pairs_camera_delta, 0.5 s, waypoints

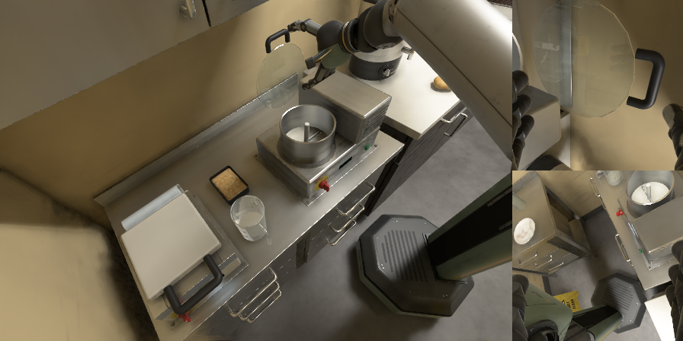R 504 -457 446, -40 83 38, -30 -51 81, 126, tips 0 -75 145, 23 74 147, 0 74 147, -23 74 147. L 122 -295 611, -44 -18 88, -44 -81 -39, 123, tips 0 71 145, 23 -69 147, 0 -69 146, -23 -69 147. Camera 781, -13 -57 -81

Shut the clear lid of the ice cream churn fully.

R: position x=+0 y=+0 z=+0 rotation rx=+0.1 ry=+0.0 rz=+0.0 | L: position x=-5 y=-5 z=+3 rotation rx=-0.1 ry=+0.0 rz=+0.0 grip=-9 thumb thumb_x=+0 thumb_y=-6 thumb_z=+0 index index_x=+0 index_y=+5 index_z=+0 middle middle_x=+0 middle_y=+6 middle_z=+0 ring ring_x=+0 ring_y=+6 ring_z=+0
